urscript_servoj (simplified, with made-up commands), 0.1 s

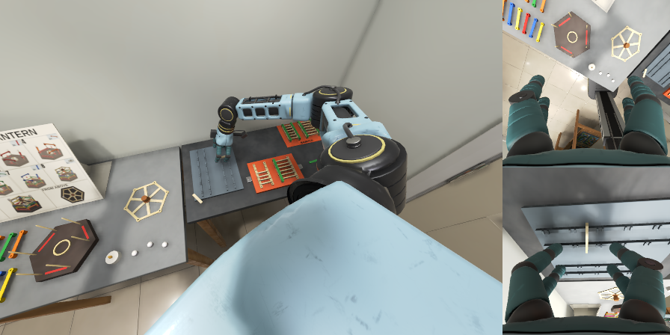R joints 55 61 -73 91 82 -60 -121, 513 -291 858, 17 25 -95, -83 55 -1, 65, tips 19 -40 131, 19 40 131, -19 40 131, -19 -41 131. L joints 98 40 -70 76 -90 115 -53, 533 249 1180, 0 0 -100, 0 -100 0, 112, tips 19 66 131, 19 -66 131, -19 -66 131, -19 66 131. Torso joints 744. Base. Head -47 57. Camera 102 -52 1431, 38 -40 -84, -73 -69 0
right: servoj([0.9663, 1.0695, -1.2822, 1.5798, 1.4382, -1.0525, -2.1123])
right: rq_move(107)
right: set_thumb([0.019, -0.040, 0.131])
right: set_index([0.019, 0.040, 0.131])
right: set_middle([-0.019, 0.040, 0.131])
right: set_ring([-0.019, -0.041, 0.131])
left: servoj([1.7024, 0.6999, -1.2233, 1.3280, -1.5738, 2.0131, -0.9249])
left: rq_move(0)
left: set_thumb([0.019, 0.066, 0.131])
left: set_index([0.019, -0.066, 0.131])
left: set_middle([-0.019, -0.066, 0.131])
left: set_ring([-0.019, 0.066, 0.131])
set_torso([0.744])
set_base([0.000, 0.000, 0.0000])
set_head([-0.8143, 0.9866])

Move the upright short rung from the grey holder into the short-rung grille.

right: servoj([0.9587, 1.0695, -1.2823, 1.5792, 1.4356, -1.0387, -2.0966])
right: set_index([0.019, 0.041, 0.131])
right: set_middle([-0.019, 0.041, 0.131])
set_base([0.000, 0.000, -0.0001])
set_head([-0.8126, 0.9866])
